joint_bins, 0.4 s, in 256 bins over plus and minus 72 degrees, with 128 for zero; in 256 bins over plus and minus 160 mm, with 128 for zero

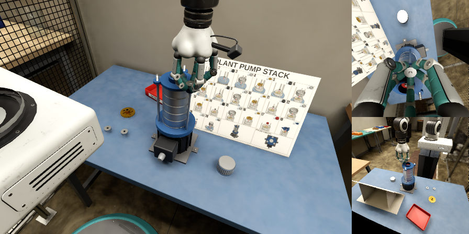R joints 21 13 128 0 40 -136, 437 -141 308, 0 0 -100, -43 90 0, 21, tips 0 -19 146, 18 -6 146, 11 15 146, -10 15 146, -17 -6 145. Torso joints 805. Base. Camera 34 -304 584, 66 33 -68, 48 -88 3

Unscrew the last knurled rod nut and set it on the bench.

128 128 128 129 129 78 13 128 118 133 141 125 136 134 140 136 119 138 135 116 126 134 128 128 128 128
